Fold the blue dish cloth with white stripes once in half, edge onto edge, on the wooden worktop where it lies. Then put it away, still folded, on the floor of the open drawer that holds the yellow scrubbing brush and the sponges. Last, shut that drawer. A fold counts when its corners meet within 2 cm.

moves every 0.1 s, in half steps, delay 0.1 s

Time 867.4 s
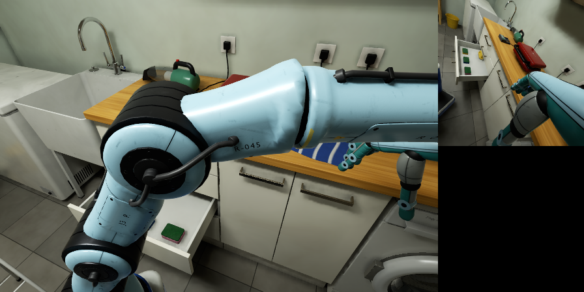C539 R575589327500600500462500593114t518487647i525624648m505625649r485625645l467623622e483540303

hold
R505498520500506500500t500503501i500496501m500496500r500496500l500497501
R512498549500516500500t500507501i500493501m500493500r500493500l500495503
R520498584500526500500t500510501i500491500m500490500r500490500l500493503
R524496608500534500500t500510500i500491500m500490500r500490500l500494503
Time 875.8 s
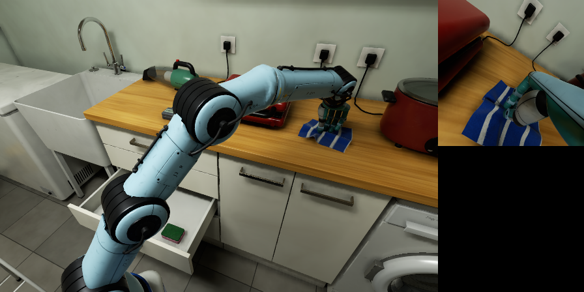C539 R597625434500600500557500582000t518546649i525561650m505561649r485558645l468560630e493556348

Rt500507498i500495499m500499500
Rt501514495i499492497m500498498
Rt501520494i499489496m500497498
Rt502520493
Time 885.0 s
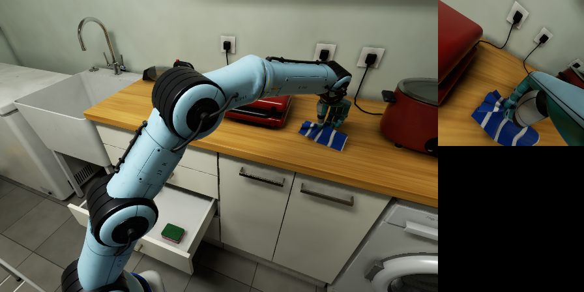C539 R594618430504600505565494576000t518544648i525562649m504558649r485558645l467560630e485549343

hold
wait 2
R486492484510500493500
R471486467518498487500
R457482452526500479500
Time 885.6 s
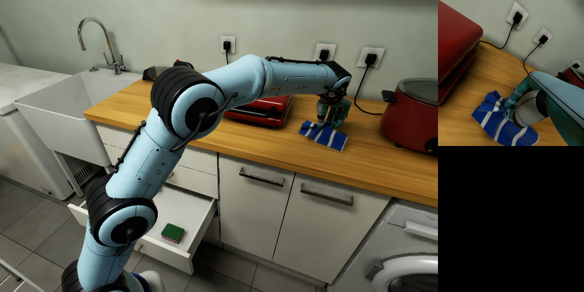C539 R593618429506600508564491576000t518544648i525562649m504558649r485558645l467560630e481546340

R456486448527500478500
R455492446526500479500
R457494445522500481500
R457500443517502485500
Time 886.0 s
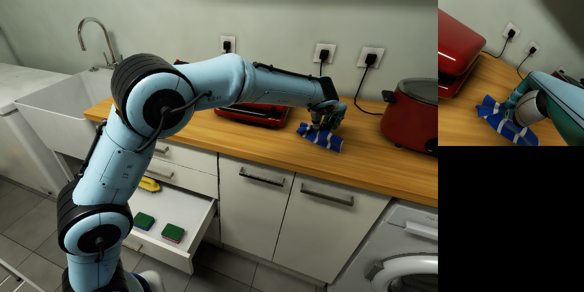C539 R586615421518596523561471573000t518545648i525562649m504558649r485558645l467560630e468539329

R458502444514502487500
R457504447511500490500
R458506449511500490500
R457514452511500490500
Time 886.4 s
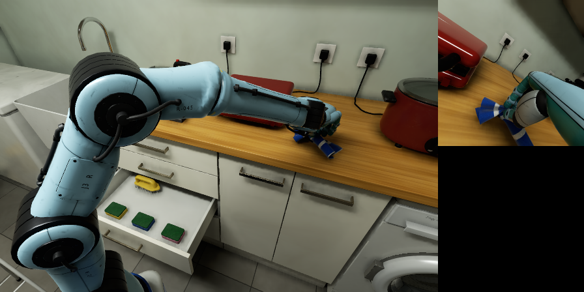C539 R579615412526592531559460570000t518545648i525562649m504558649r485558645l467560630e458538322

R458522453511500490500
R461528454510500493500
R464534457508500494500
R470538464
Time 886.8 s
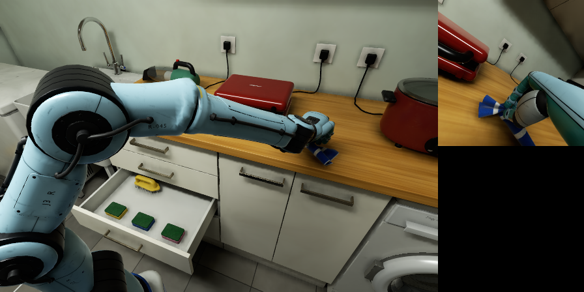C539 R572619404531588537557452567000t518545648i525562649m504558649r485558645l467560630e449541316

R475538470
R484526481
hold
hold
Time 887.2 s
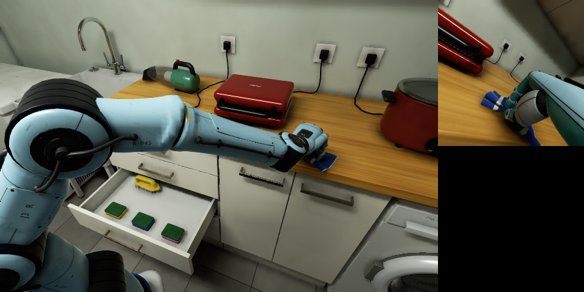C539 R569624399532587538556450566000t518545648i525562649m504558649r485558645l467560630e447543314

hold
hold
hold
R497496499495500504500i499491497
R496492497489500510500t501507498i500500499m500504500r499508501l498508501
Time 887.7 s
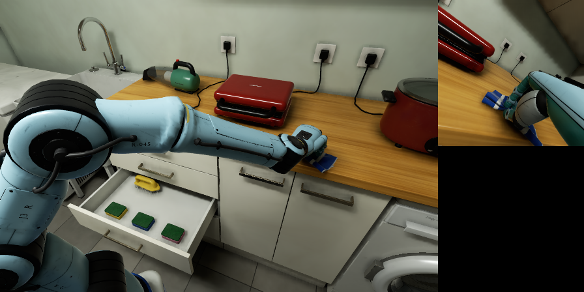C539 R568624399531587537557451566000t518545648i525562650m504558649r485558645l467560630e447543314

R497486495484498512500t500491500i500513500m500516500r500518501l498518501
R499482494482496513500t500481500i500522499m500521500r500521500l500527500
R503466492481490516500t499480501i500520500m500523501r501521500l502519499
R507454492477484517500m500514500r500512499l501510499
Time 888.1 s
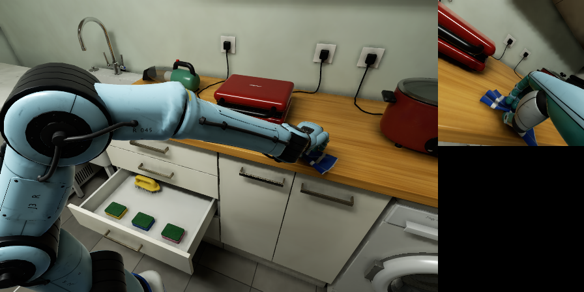C539 R567621398524593529558462572034t518529648i525582649m504580649r485581646l467586631e449536315

R522452494476476516500t500496500l501503499
R537462498476468511500r500501499
R548470504479460508500
R554472508483456506500
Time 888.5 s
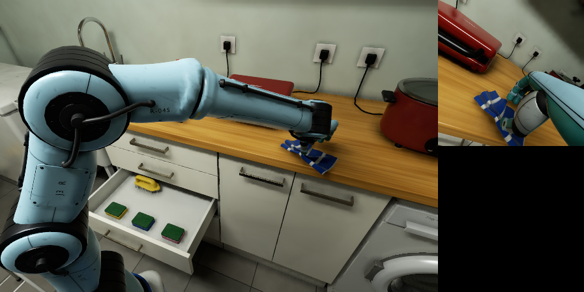C539 R572614397513597520547477585042t518526648i525586649m504586649r485586645l467589630e458534318

R555474509485456505500
R555476509485456505500
R555476509485456505500
R558474510485456505500
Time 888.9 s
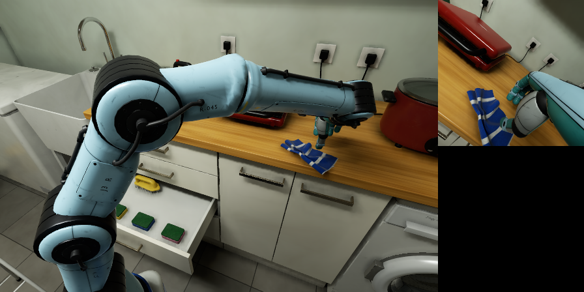C539 R581610398506599512523487596043t518525648i525586649m504586649r485586645l467589630e475540323

R556474511486456504500
R556476511486456504500
R553476510486456504500
R552478511485458505500
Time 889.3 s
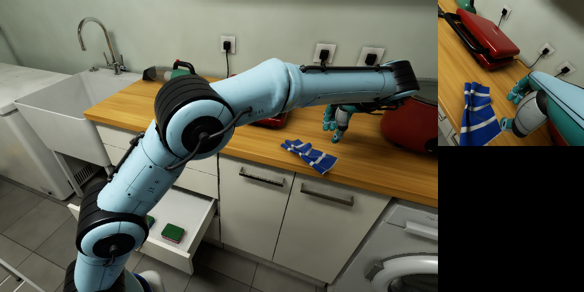C539 R591606400502600505497496600043t518525648i525586649m504586649r485586645l467589630e493551329

R537484509488470503500
hold
R505496502498494501500
hold
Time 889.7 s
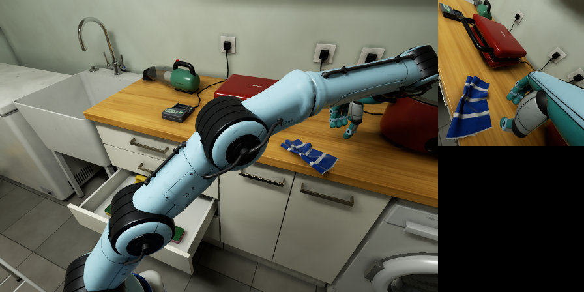C539 R595604400500600499483501599043t518525648i525586649m504586649r485586645l467589630e504560334

R500500500
hold
R493504503503496496500
R477514508507486488500
R462524513512478479500
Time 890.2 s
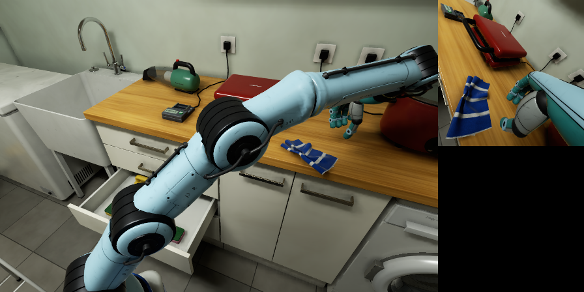C539 R595604401501600500482500598043t518525648i525586649m504586649r485586645l467589630e502559334

R451532514516472473500
R450534515517470470500
R448536516518468467500
R448536516519468469500
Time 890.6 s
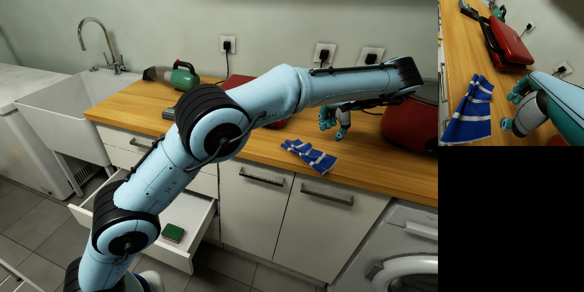C539 R588609404516598510466496594043t518525648i525586649m504586649r485586645l467589630e491550331

R448536516517468470500
R453538513516472473500
R459544512513476476500
R470550507511482481500
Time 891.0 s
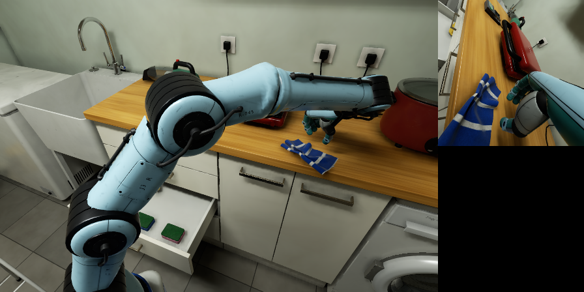C539 R580616407530592524448494585043t518525648i525586649m504586649r485586645l467589630e482545328

R483550506
R494542501
R498526501
hold
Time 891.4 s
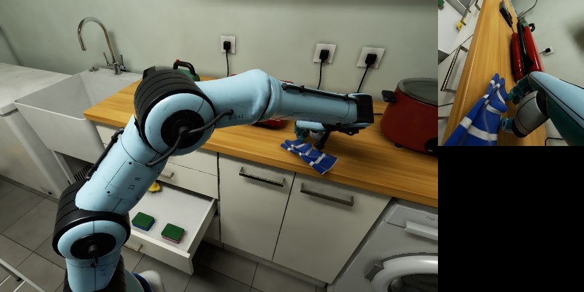C539 R577623408534589530443495582043t518525648i525586649m504586649r485586645l467589630e481546328

hold
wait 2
R499502498
R496506495
R496510495
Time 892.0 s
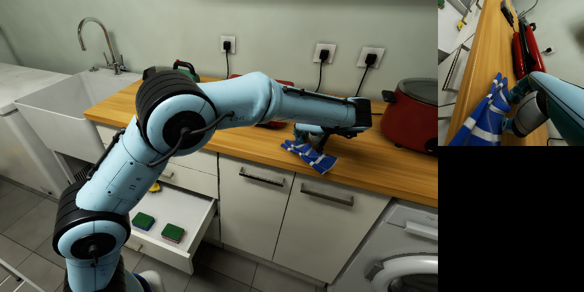C539 R577625408534589530443495582043t518525648i525586649m504586649r485586645l467589630e481546328

R496510497
R499512498
R500500500
Rt501500500
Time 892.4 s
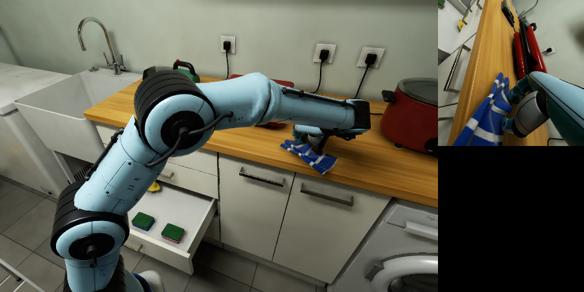C539 R577625408534589530443494582042t517526648i525586649m504586649r485586645l467589630e481546328

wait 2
Ri500499500
hold
Rt501499501i500501500m500501500r500501500l500501500
R504500503500498500500t501495501i500505500m500504500r500505500l500505500
R510502511t501492501i500508500m500506500r500507500l500507500
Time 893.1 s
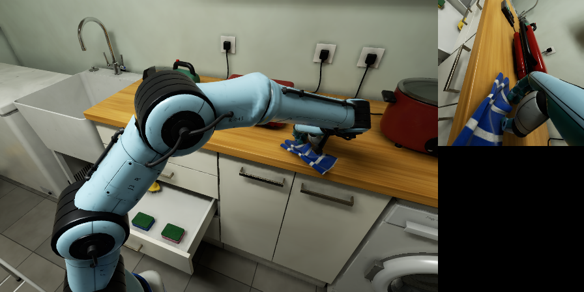C539 R577625408534589530443495582045t518525648i525587649m504588649r485588645l467591630e481546328

R516504519t501491500i500506500
R520504524500498500500t501492500i500502500
R522504527
R523504529500496500500
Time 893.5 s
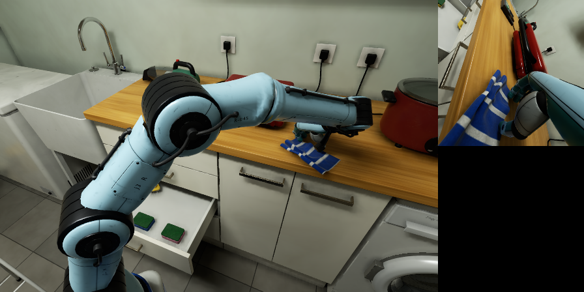C539 R580625412534589530442495581059t518516648i525593649m504592649r485593645l467596630e484548330

R523504529t500499499
R523504529t500501499
R523504529502498499500
R523504529502496499500t500502500i500499500m500499500r500498500l500498500
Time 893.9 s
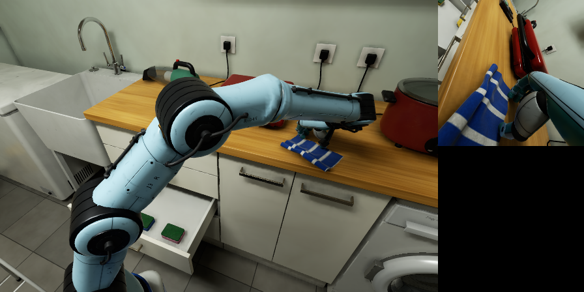C539 R583625416533589530441495580059t518515647i525592649m504592649r485593645l467596630e489551333

R523504529t500507500i500496500m500498500r500495500l500495500
R522504527t500509500i500495500m500497500r500494500l500494500
R517504521r500495500l500495500
Rm500497500r500495500l500495500
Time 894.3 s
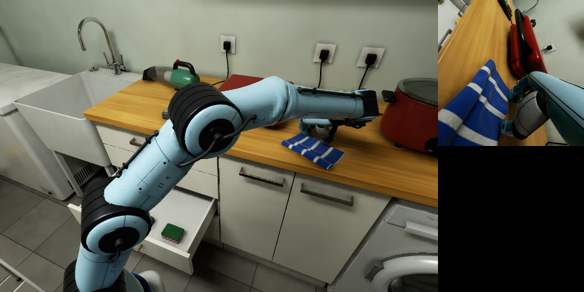C539 R587625421533589531439495579047t518523648i525588649m504590649r485587645l467590630e493555336

Ri500498500r500495500l500496500
Rm500498500l500496500
Rm500498500r500497500
R503504501500500500500l500498500
hold
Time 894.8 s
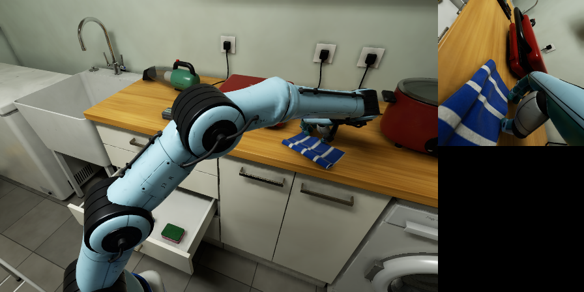C539 R587625421533589531439495579044t518524647i525587649m504586649r485582645l467584630e493555336

Ri500498500r500499500l500499500
R504502503t500499500i500499500
R510502513500498500500t500496500i500503500m500503500r500505501l500505501
R518504525502496499500t500492501i500508500m500509500r500513500l500512501
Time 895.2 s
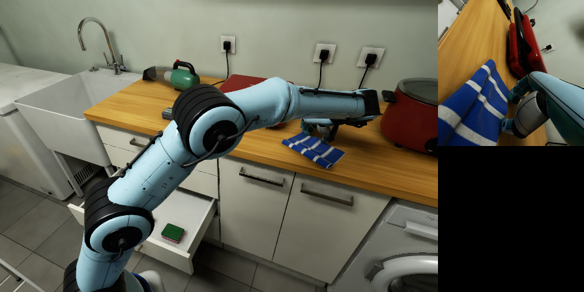C539 R588625422533589531439495579044t518524647i525586649m504586649r485581645l467584630e494556337

R526504536502494499500t500491501i500511500m500511500r500516500l500516500
R530502541501494497500t501492500i500509500l500510499
R532504545502492499500t501494500i500504500l500505499
R532504545504492498500t501496500r500502500
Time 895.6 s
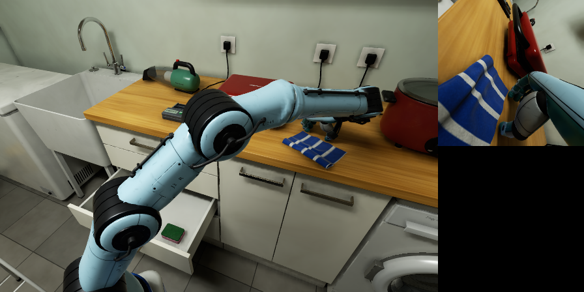C539 R592625427533589532437495577065t517515648i525597649m504597649r485597645l467599630e500561341

R532504545504492498500t501497500
R534504544504494498500t501499500
R535504546504494498500
R535504546504494498500t501501500
